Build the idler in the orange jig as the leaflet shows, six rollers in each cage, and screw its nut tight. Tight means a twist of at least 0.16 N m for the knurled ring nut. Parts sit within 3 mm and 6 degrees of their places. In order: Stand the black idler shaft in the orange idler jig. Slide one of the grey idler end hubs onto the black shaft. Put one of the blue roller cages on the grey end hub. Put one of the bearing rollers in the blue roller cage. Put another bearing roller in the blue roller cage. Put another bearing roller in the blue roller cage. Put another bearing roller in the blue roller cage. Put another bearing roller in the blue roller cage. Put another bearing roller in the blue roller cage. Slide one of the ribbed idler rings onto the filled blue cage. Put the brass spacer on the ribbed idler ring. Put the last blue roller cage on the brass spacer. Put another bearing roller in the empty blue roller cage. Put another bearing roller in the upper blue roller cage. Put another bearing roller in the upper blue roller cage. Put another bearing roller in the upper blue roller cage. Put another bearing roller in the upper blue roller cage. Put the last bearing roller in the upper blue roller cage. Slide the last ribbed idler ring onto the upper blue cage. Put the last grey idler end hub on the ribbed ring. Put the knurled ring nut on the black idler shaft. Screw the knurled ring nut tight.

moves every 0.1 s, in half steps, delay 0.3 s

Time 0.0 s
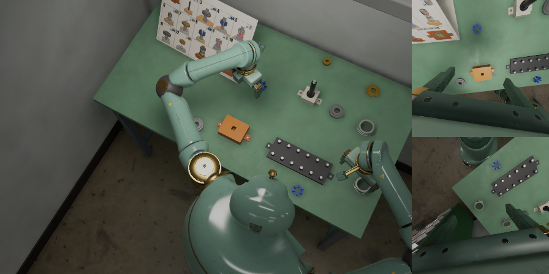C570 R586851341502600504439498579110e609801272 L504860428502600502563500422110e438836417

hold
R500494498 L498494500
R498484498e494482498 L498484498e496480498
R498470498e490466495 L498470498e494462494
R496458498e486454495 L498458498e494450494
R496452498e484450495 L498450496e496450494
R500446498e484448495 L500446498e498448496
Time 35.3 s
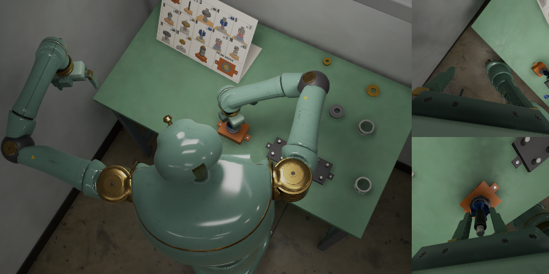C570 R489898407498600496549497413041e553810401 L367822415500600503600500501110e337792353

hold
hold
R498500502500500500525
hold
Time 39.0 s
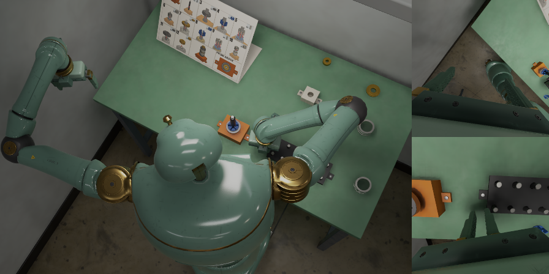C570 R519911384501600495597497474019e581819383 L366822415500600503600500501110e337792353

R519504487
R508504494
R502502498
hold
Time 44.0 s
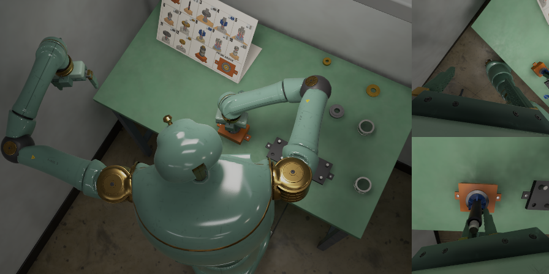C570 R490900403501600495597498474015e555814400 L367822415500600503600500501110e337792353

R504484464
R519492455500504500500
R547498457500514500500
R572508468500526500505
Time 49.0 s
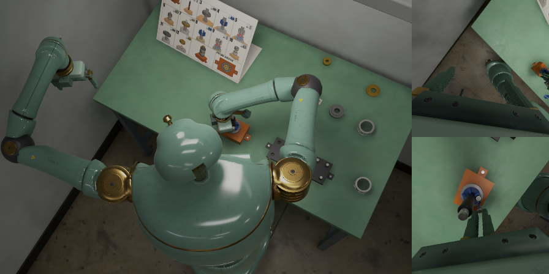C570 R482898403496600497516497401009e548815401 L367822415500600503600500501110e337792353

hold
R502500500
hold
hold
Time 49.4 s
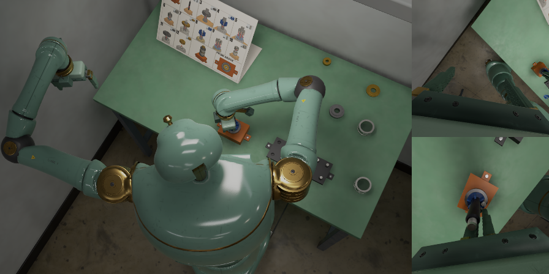C570 R485900405496600497516497401009e551815400 L367822415500600503600500501110e337792353

R502500500502500500514
R502500500502500500506
hold
hold
R498494498
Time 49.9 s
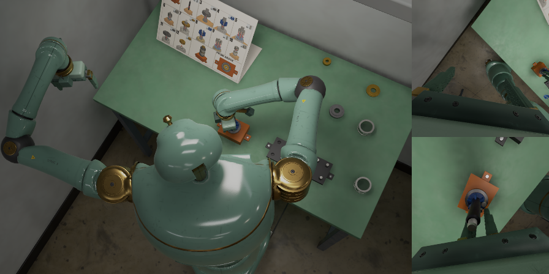C570 R485900405496600498516498401024e551816400 L366822415500600503600500501110e337792353

R498484498
R490482493
R477486485
R478490469500502500500
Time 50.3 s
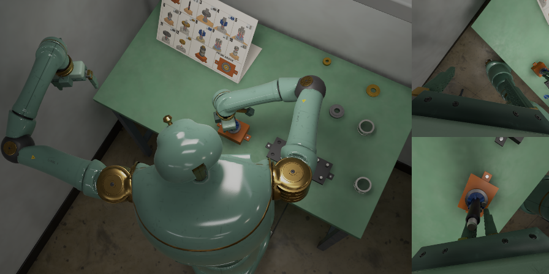C570 R485899405496600498516498401015e551815400 L367822415500600503600500501110e337792353

R492494456500508500500
R519500451500514500504
R547506453498518500500
R573512456498522500500
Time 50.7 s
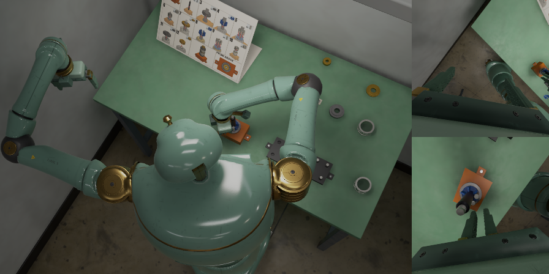C570 R481896400496600498515498401015e548813402 L366822415500600503600500501110e337792353

R594518463500524500500
R606522464500526500500
R608522462498528500500
R606520464498526498500
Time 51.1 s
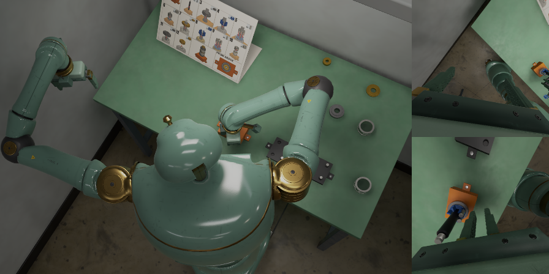C570 R493898390496600498500498400019e556814399 L366822415500600503600500501110e337792353

R604518466500526498500
R596516467500524500500
R582514473500520500500
R561518479500516498500
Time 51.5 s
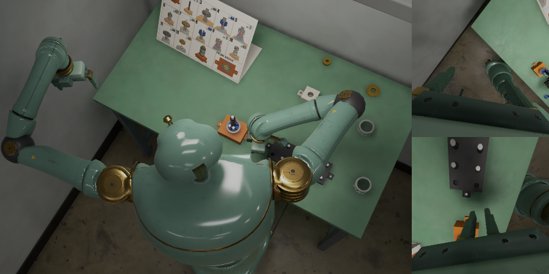C570 R516903383495600499480498402019e579815386 L367822415500600503600500501110e337792353

R541528488500510498500
R522530493
R508524496500502500500
R500516498
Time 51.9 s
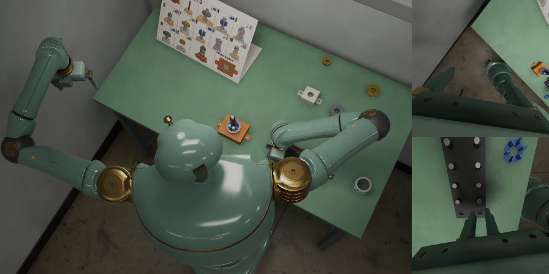C570 R532907377495600500466498406019e594815370 L367822415500600503600500501110e337792353

hold
R496500500
hold
hold
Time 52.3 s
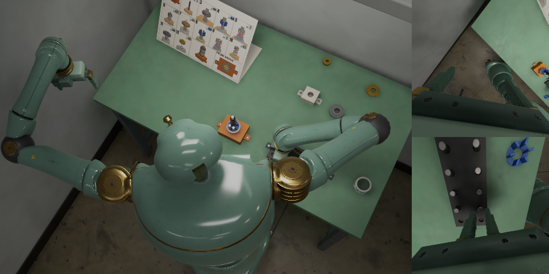C570 R534911376495600500464498407019e595817368 L367822415500600503600500501110e337792353

hold
R500506500
R500512500
R500512498
R500510498
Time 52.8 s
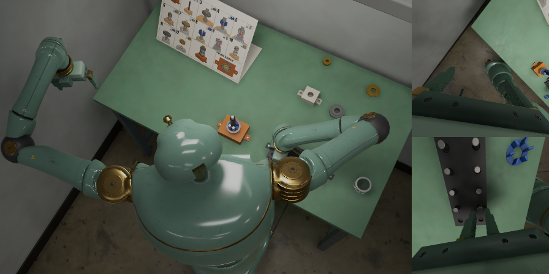C570 R534911377495600500465498407019e594817368 L367822415500600503600500501110e337792353

R500506498
R500502498500500500480
hold
hold
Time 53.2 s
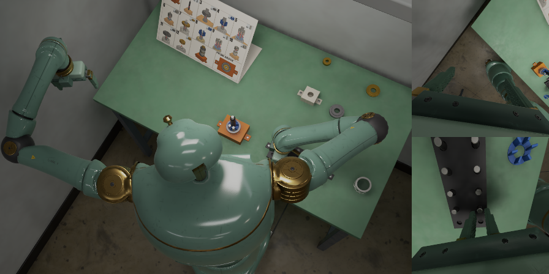C570 R534914376495600500465498407019e594819369 L367822415500600503600500501110e337792353

R500500500
R500498500
R500488500
R500476500
R496460502e509490488
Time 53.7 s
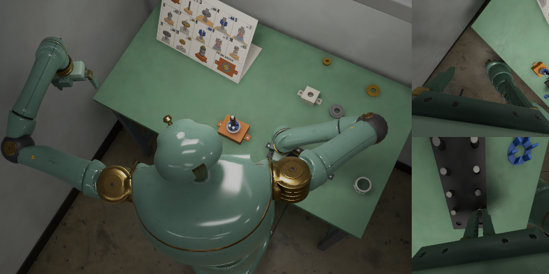C570 R534914376495600499465498407010e594819369 L367822415500600503600500501110e337792353

R486452505e504490496
R461464512500508500500
R435478522500516498500
R412482531498518498500
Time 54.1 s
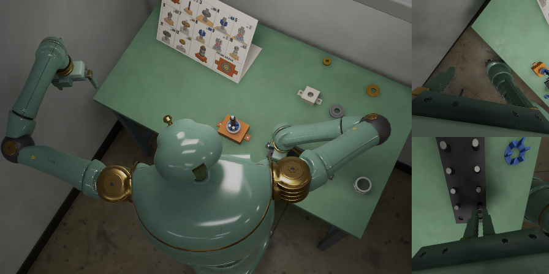C570 R533908377495600500464498407010e595817367 L367822415500600503600500501110e337792353

R396480536500520500500
R390482538500522502500
R390484538500522502500
R390484538500522502500
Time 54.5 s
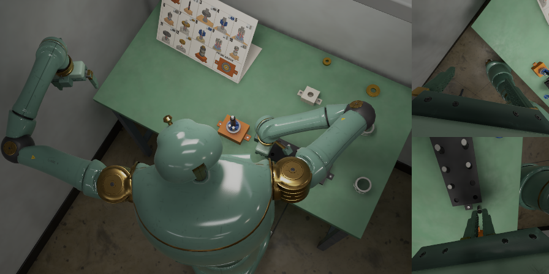C570 R517902382496600500454498411010e586818379 L367822415500600503600500501110e337792353

R394484538502522502500
R404486541502520502500
R415488545500520500500
R441494555500518500500
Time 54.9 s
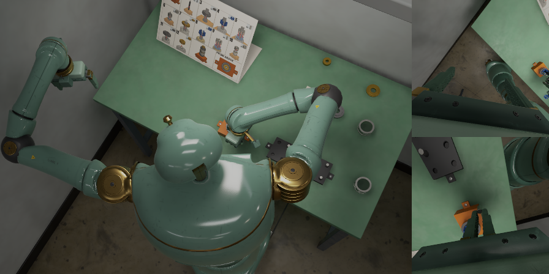C570 R493899391496600500439498420010e564820395 L367822415500600503600500501110e337792353

R466500564502516502500
R501506562502514502500
R527508554502512502500
R536506534500508500500
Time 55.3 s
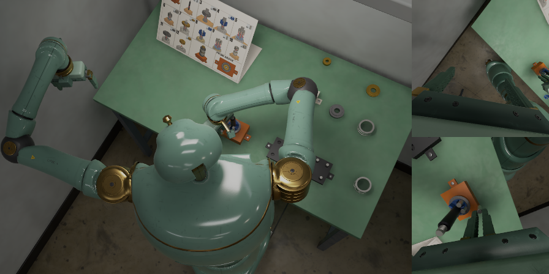C570 R476897402496600501428498430010e546819401 L366822415500600503600500501110e337792353

R529504514500504500500
R524502501
R520502493
R517504491
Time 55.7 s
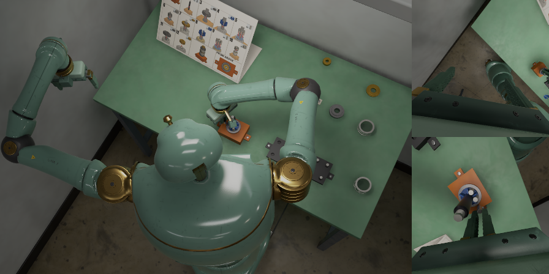C570 R481899411496600501423497436010e548819400 L367822415500600503600500501110e337792353

R510506495500502498500
hold
R500500498500500500500
hold
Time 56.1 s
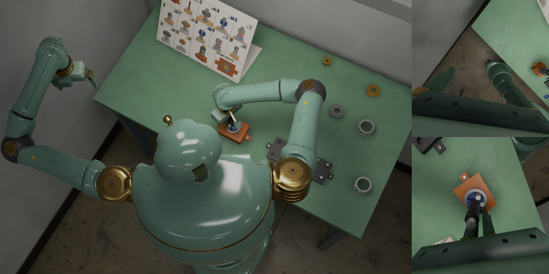C570 R485900410496600502423498436010e552819399 L367822415500600503600500501110e337792353

hold
R502500500500500500515
R502500500500500500505
hold
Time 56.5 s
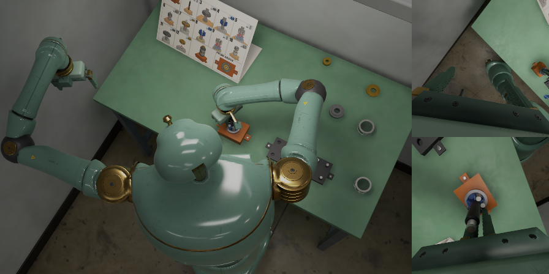C570 R485900410496600502423498437010e552819399 L366822415500600503600500501110e337792353

R500498498
hold
R498488500
R494480504
